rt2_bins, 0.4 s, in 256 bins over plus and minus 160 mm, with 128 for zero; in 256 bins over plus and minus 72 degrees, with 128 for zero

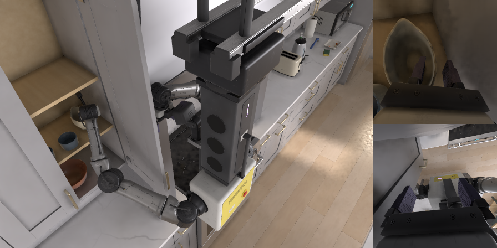R 305 57 951, 0 0 -100, 0 -100 0, 94. L 696 206 889, 67 -31 -67, -42 -91 0, 40. Base. Camera -421 687 1892, 48 -52 -71, -76 -65 -4

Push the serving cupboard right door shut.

0 128 128 128 128 128 128 0 100 142 151 128 128 128 146 128 128 128
